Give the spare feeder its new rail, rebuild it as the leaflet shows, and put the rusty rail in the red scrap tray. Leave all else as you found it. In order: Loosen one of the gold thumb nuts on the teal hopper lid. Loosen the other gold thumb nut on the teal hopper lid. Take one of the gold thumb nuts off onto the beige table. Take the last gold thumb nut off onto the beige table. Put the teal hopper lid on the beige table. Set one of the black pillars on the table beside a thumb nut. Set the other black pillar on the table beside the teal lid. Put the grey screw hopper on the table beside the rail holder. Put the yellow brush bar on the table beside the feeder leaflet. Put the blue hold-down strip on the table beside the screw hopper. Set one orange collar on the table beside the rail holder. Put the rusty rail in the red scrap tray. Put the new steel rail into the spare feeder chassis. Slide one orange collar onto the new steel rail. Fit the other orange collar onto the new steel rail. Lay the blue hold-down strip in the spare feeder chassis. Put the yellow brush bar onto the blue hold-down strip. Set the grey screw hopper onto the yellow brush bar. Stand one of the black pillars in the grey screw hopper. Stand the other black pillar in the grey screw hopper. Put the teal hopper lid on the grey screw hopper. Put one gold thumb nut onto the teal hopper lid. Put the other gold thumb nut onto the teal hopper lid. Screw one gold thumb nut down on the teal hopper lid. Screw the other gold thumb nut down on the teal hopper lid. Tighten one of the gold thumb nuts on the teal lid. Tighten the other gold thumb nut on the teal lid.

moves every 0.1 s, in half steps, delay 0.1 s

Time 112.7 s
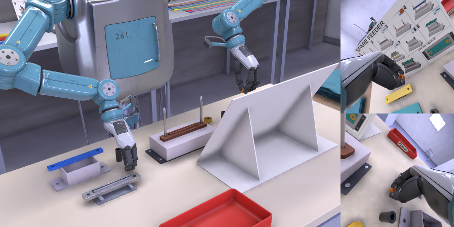C527 R466674519500600500544500410009t516532624i524556626m507555625e388598524 L559639574501600500433501574009t515469624i525445626m506445626e580573653

hold
Rt500508498i499495498m500496498 Li497510496m500505497
Rt500499500i500499500m500499500 Lt503485496
Ri500501500m500501500 Lm500506497
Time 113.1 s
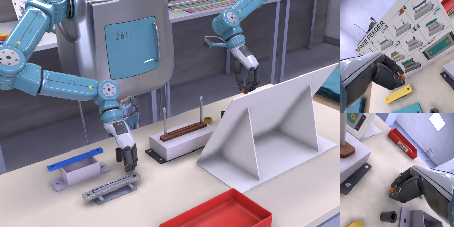C527 R466674519500600500544500410010t516531625i525557626m507555625e388598524 L559639574501600500433501574009t514470624i524445626m506446625e580574653

Rt500499500i500502500m500502500 Lt503484495
Rt500499500i499502500m500503500
R502494500t500498500i499503500m500503500 Li497511496
R502466500t500492499i500511499m500512500
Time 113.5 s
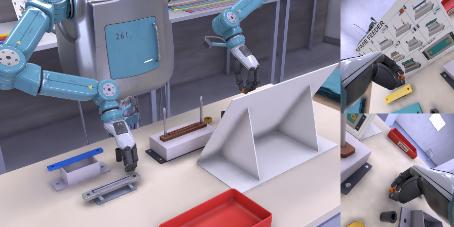C527 R466674519500600500544500410015t516529625i524560626m507558625e388598524 L559639574501600500433501574009t515469624i524445626m506446625e580574653

R502434500t500489499i500514499m500514500 Lt502484495
R506414507t499493500i500511500 Lt502483495
R516404514t499498500i500505500e507458486
R531404525500496500500e527460483
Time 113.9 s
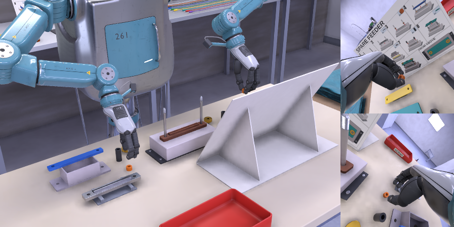C527 R467657520500600500544500410037t515520624i524572626m507572625e387591522 L559639574501600500433501574009t514469624i524445626m506446625e580573653

R544410536500494502500e547468482
R550416543500492502500e558474483
R553418544500492500500e567472487
R560432551500494500500e582476489
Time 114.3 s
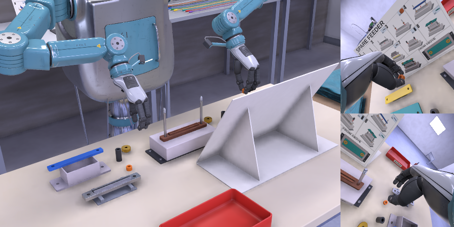C527 R478638529500600500549500413036t515521624i524572625m507572625e399584519 L559639574501600500433501574009t514469624i524445626m506446625e580573653

R572450556500494500500
R581472558500492500500
R586490561500492500500
R588500562500494500500e609504524
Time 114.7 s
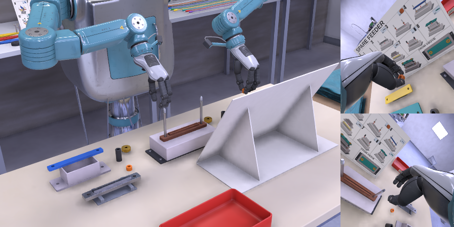C527 R494631541500600500554500416036t515521624i524572625m507572625e421583520 L559639574501600500433501574009t514469624i524445626m506446625e580573653

R583510559500494500500e598502529
R558542543
R531580523
R512600507501498498500
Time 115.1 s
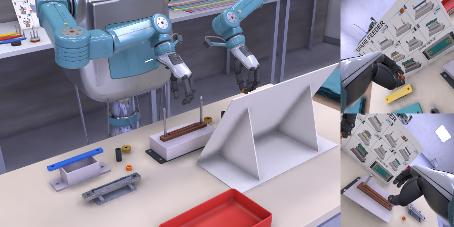C527 R507640550499600500556500417036t515521624i524572625m507572625e436588526 L559639574501600500433501574009t514469624i524445626m506446625e580573653

R502602501
R498590500e495542512
R498574500
R500548500
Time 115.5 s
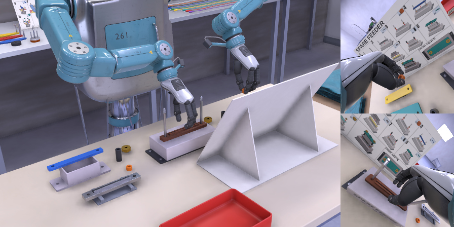C527 R508659551500600500556500417036t515521624i524572625m507572625e435598528 L559639574500600500433501574009t514469624i524445626m506446625e580574653

R500526500
R498512499
hold
R500502500
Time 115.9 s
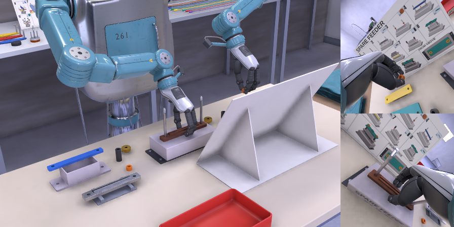C527 R508663551500600500556500417036t515521624i524572625m507572625e435600529 L559639574501600500433501574009t514469624i524445626m506446625e580574653

hold
Rt500502500i500497500m500497500
Rt500505500i500495500m500495500
hold
Ri500495500m500495500
Rt500504500i500495500m500495500
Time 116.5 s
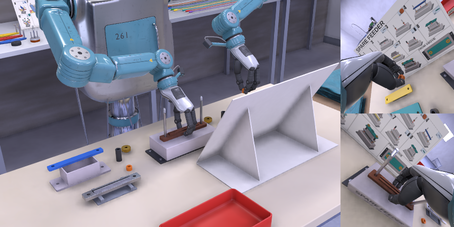C527 R508663551500600500556500417027t515524624i524567625m507567625e435600529 L559639574501600500433501574009t514469624i524445626m506446625e580574653

R500502498t500504500i500495500m500495500
Rt500504500i500495500m499500500
Rt501505499i499497499m500498499
Rt502517495i498493497m499492496
Rt503528490i497487495m499487494
